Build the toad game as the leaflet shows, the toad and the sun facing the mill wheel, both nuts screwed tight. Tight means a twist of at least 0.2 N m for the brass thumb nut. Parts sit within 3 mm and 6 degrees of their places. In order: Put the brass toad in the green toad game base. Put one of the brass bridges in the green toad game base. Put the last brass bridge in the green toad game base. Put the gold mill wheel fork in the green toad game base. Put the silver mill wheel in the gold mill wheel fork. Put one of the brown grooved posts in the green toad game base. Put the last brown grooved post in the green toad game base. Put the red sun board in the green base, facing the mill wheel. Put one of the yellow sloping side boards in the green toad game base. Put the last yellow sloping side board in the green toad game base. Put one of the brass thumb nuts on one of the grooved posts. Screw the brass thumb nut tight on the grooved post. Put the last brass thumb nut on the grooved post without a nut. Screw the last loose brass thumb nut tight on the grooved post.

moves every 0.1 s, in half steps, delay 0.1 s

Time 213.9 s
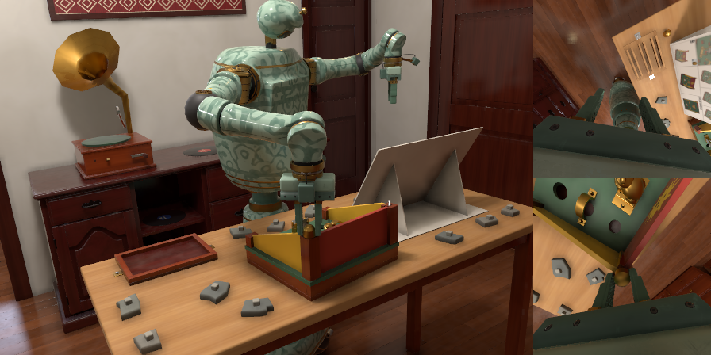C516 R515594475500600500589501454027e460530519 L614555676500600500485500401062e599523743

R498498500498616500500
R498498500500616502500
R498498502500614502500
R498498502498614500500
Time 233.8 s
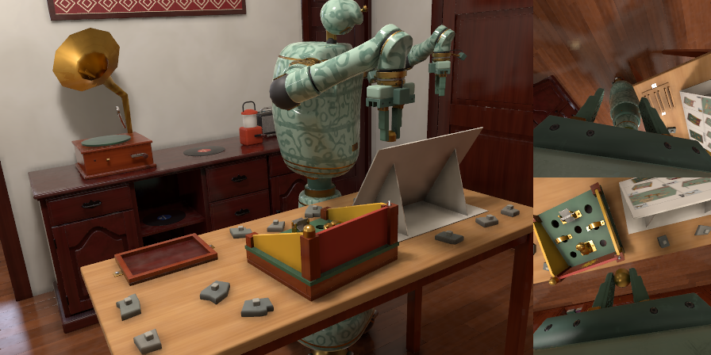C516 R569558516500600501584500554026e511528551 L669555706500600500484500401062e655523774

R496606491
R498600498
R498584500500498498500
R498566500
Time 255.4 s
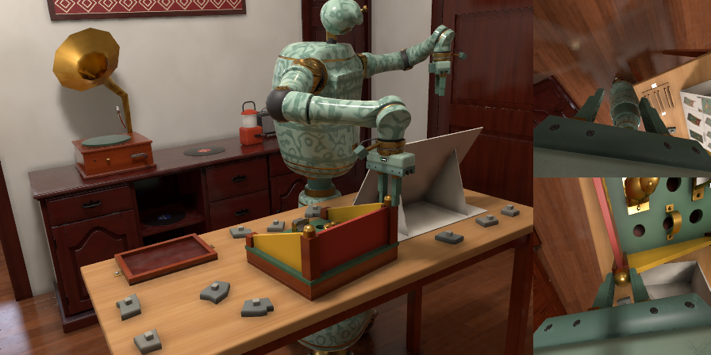C516 R569594514500600500441500581026e508534552 L669555706500600500484500401062e655523774

R500496502500500500508
R498498502
hold
hold
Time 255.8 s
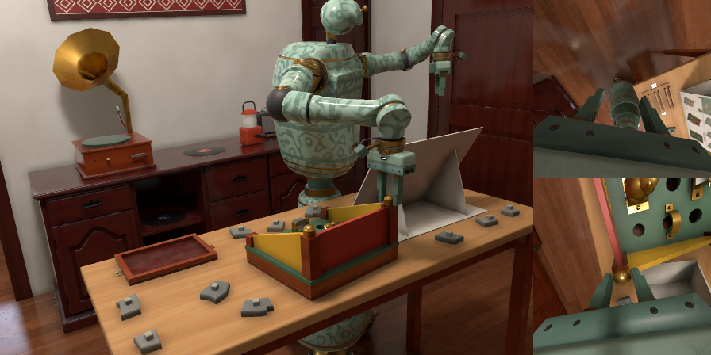C516 R569594514500600500442500581034e508534552 L669555706500600500484500401062e655523774

R498500500500470500500
R500500500500426500500
R500498500500396500500
R500498500502386500500
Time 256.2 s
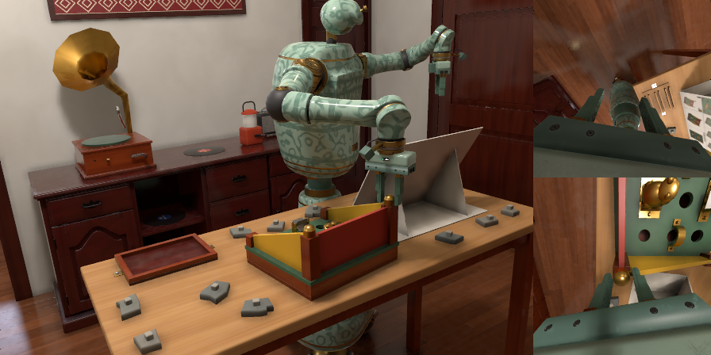C516 R569594514500600500412500548034e508534552 L669555706500600500484500401062e655523774

R498500500502386500500e498496500
R498500500500386500500
R498498500500384500500
R500500502500386500500
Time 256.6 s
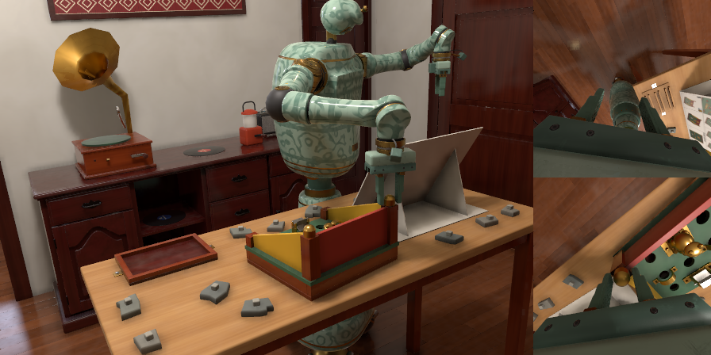C516 R569594514500600500405500467034e508534552 L669555706500600500484500401062e655523774

R500500500500386500500
R500500500500386500500
R500498500500384500500
R498498500500386500500
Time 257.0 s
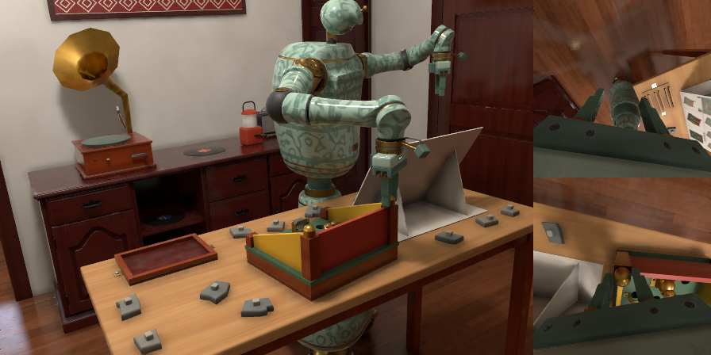C516 R569594514500600500460500408034e508535552 L669555706500600500484500401062e655523774

R498498500500386500500
R498500500500386500500
R500500502500384500500
R500500500500384500500
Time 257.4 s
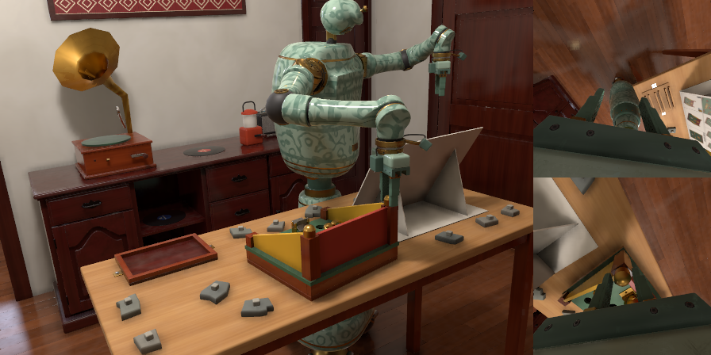C516 R569594514500600500541500409034e507536552 L669555706500600500484500401062e655523774

R500500500500386500500
R498498500500386500500
R498498502500386500500
R500500500500386500500
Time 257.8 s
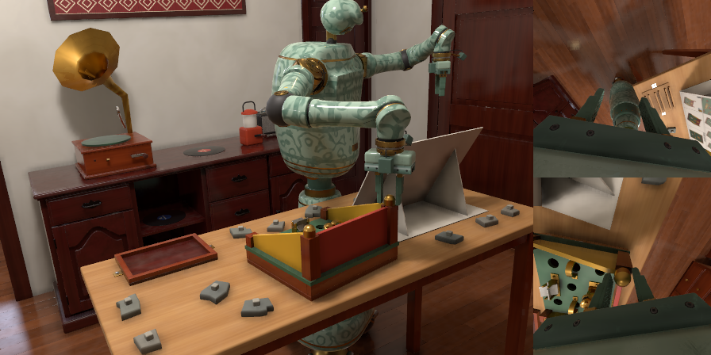C516 R569594514500600500595500469034e507537553 L669555706500600500484500401062e655523774

R500500500500386500500
R500500500500386500500
R500498500500386500500
R498500500500384500500
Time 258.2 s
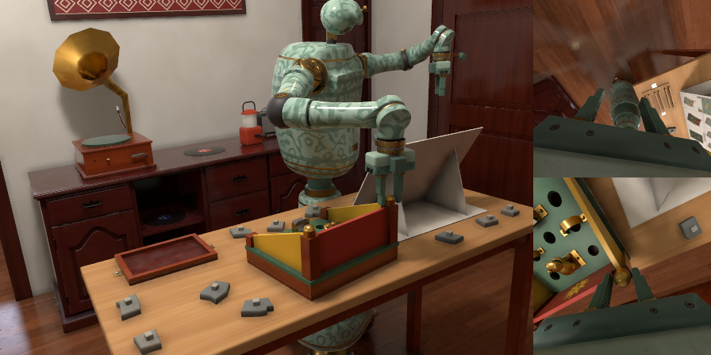C516 R569594514500600500587500550034e508539553 L669555706500600500484500401062e655523774

R498498500500384500500e500500500
R498500500502386500500
R500498500500416500500
R500500500500460500500
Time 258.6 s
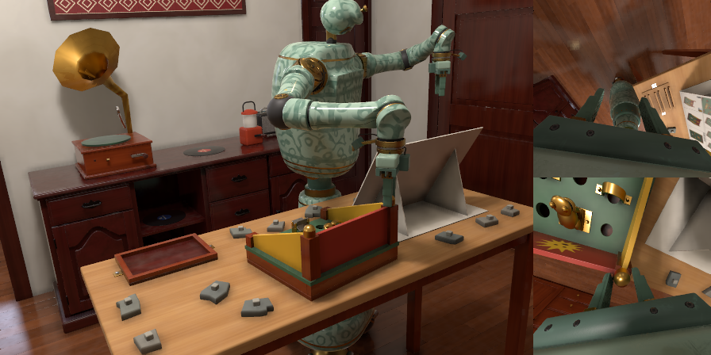C516 R569594514500600500529500596034e508539553 L669555706500600500484500401062e655523774

hold
R500498500500500500489
hold
hold
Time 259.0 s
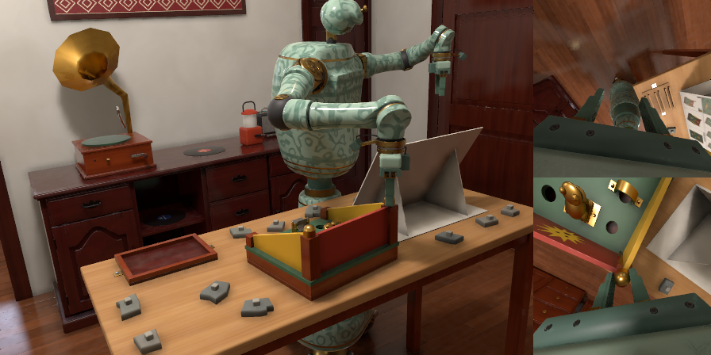C516 R569594514500600500524500597026e508540553 L669555706500600500484500401062e655523774

R500500502500530500500
R500500502500574500500
R500500502500604500500
R498500502500614500500
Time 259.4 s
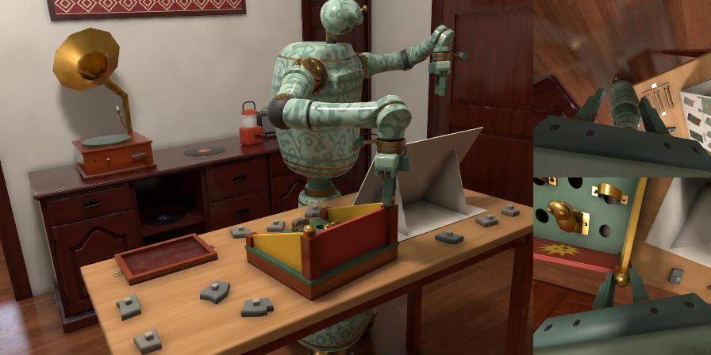C516 R569594514500600500564500577026e508539553 L669555706500600500484500401062e655523774

R498500502500614500500
R498500500498614500500
R500500500498616500500
R500498500500616500500
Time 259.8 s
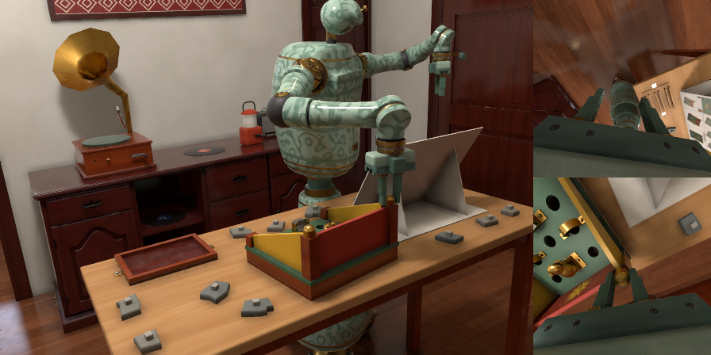C516 R569594514500600500600500505026e508538553 L669555706500600500484500401062e655523774

R498498500500614500500
R498498500500614500500
R498498500500614500500
R498498500500616500500
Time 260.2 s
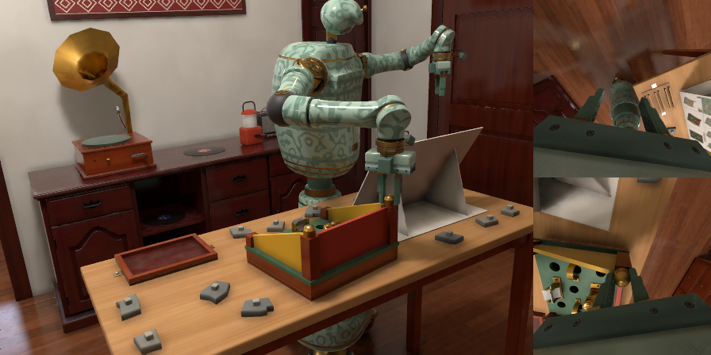C516 R569594514500600500571500429026e508537552 L670555706500600500484500401062e655523774

R498498500498614502500
R498498502498614502500
R498498502500614500500
R498498502500614500500
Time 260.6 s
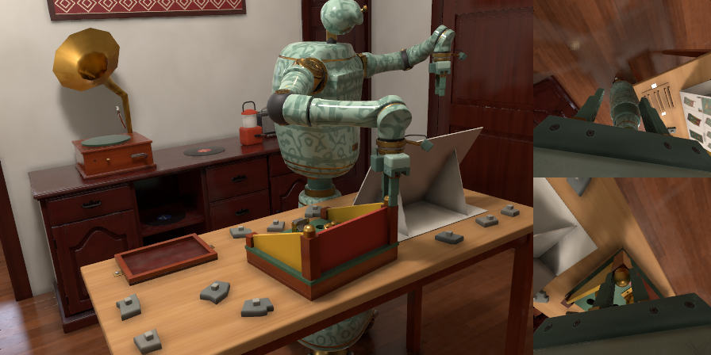C516 R569594514500600500495500400026e508536552 L670555706500600500484500401062e655523774

R498498502500614500500
R498498502500616500500
R498498502500616500500
R498498502500616500500
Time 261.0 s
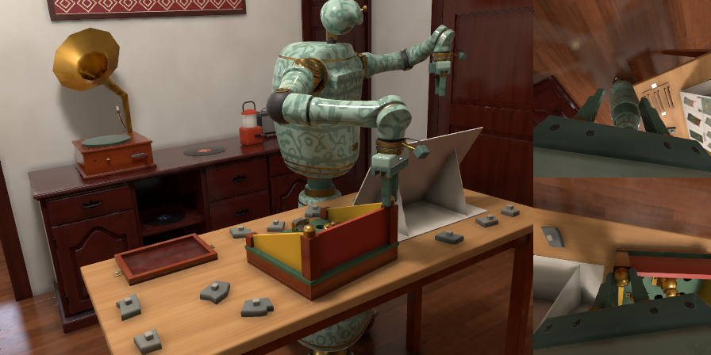C516 R569594514500600500423500436026e508535552 L669555706500600500484500401062e655523774

R498498502498614500500
R498498502498614500500
R498498502500614500500
R498498502500614500500
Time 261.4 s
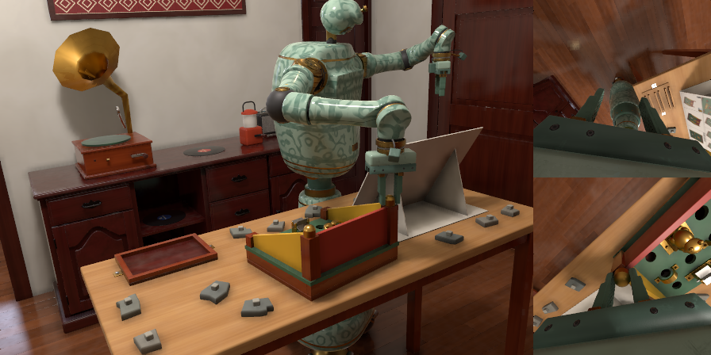C516 R569594514500600500401500514026e508534552 L670555706500600500484500401062e655523774

R498498502500614500500
R500498502500614500500
R500498502500586500500
R500498502500542500500
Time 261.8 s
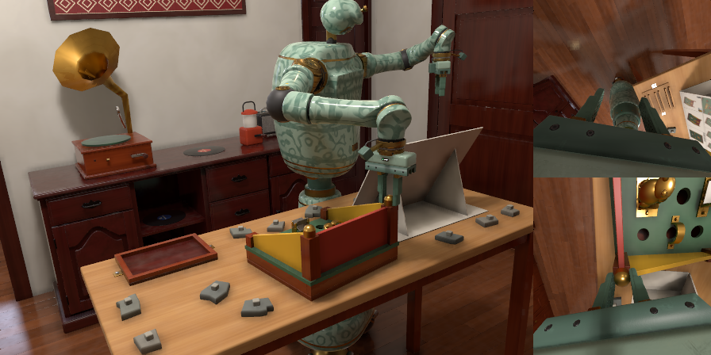C516 R569594514500600501438499578026e508534552 L669555706500600500484500401062e655523774

hold
hold
R500498502500498500509
hold
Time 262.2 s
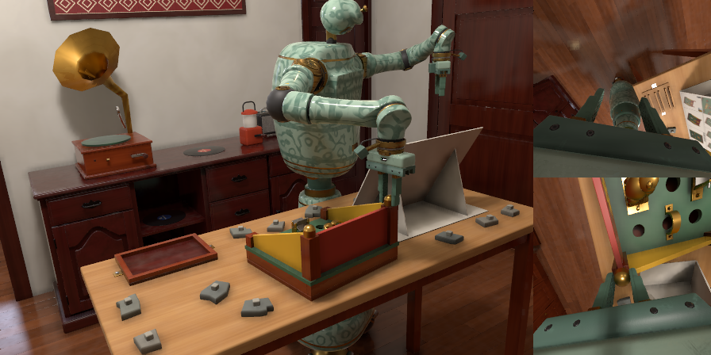C516 R569594514500600501442499581035e508534552 L669555706500600500484500401062e655523774

hold
R498498500
R498498500500490500500
R498498500500450500500
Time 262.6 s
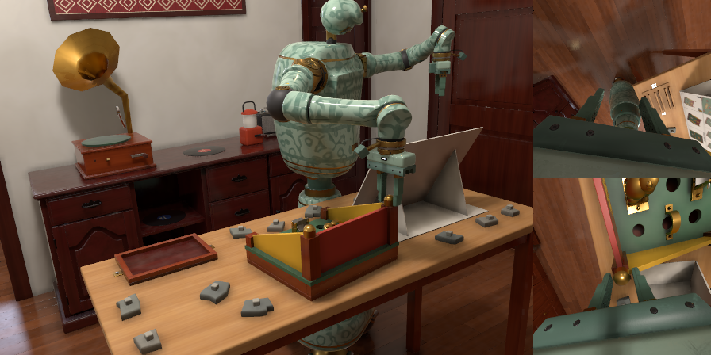C516 R569594514500600501439499579035e508534552 L669555706500600500484500401062e655523774

R498500500500410500500
R500500500500390500500
R500500500502386500500
R500500500502386500500e500496500
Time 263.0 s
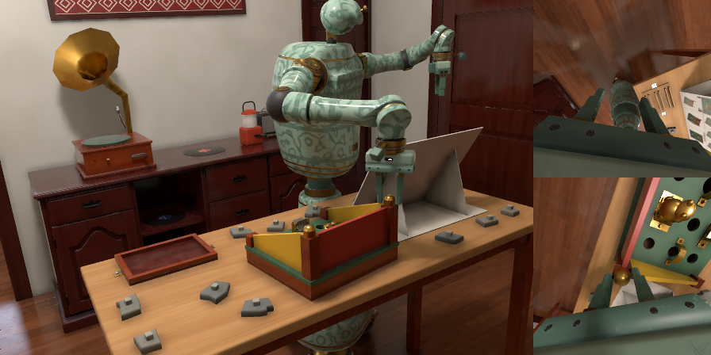C516 R569594514499600500402499519035e508535552 L669555706500600500484500401062e655523774

R500498500500386500500
R498498500500386500500
R498500502502386500500
R498500500502386500500
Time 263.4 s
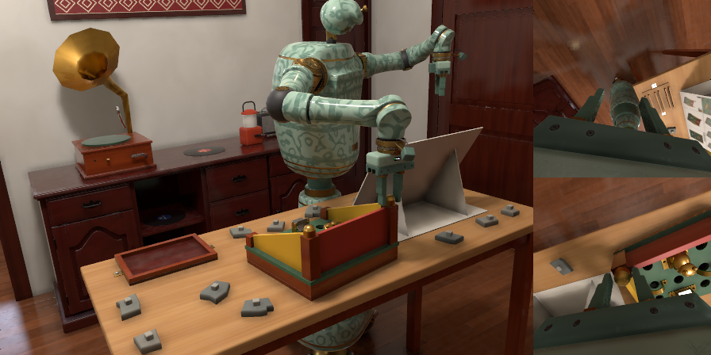C516 R569594514500600500420500440035e508534552 L669555706500600500484500401062e655523774

R500498500500384500500
R500498500500386500500
R500500500500386500500
R498500500502388500500
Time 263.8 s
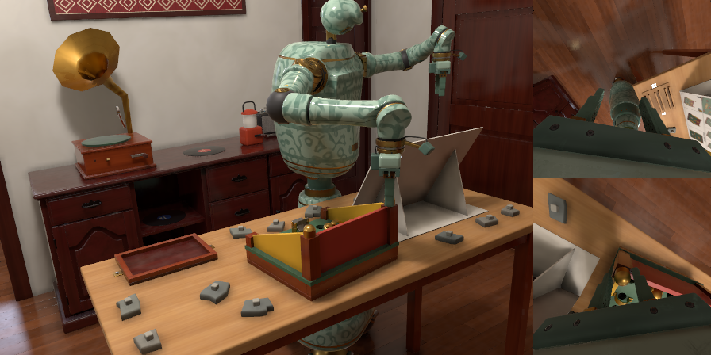C516 R569594514500600500491500400035e508536552 L669555706500600500484500401062e655523774

R498500500502386500500
R500498500500386500500
R500500500500386500500
R500500502500386500500
